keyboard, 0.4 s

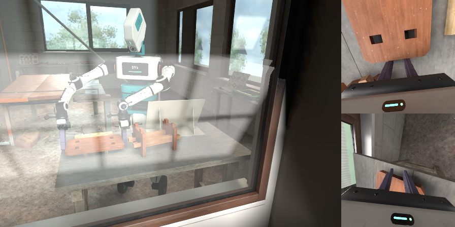R -634 638 1271, 16 87 -47, -30 50 81, 36. L -291 653 1396, 1 100 1, -34 0 94, 36. Base. Camera 668, 1 30 95, 100 -2 0

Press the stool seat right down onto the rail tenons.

R> d12 w4 L> a11 s4
